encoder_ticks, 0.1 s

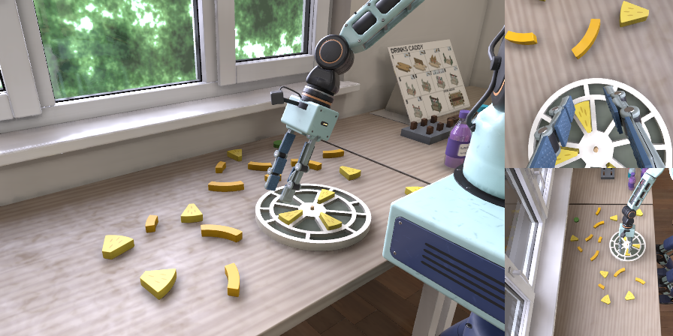R joints -123 -55 -123 125 -42 29 -58, 425 53 93, 4 42 -91, 99 -10 0, 46. Torso joints 353. Base. Camera -126 521 466, 74 -53 -42, -58 -81 0
651,1426,653,3467,1565,2375,1385,46,353,0,0,2048

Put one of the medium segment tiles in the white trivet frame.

646,1432,644,3425,1590,2361,1441,51,353,0,0,2048
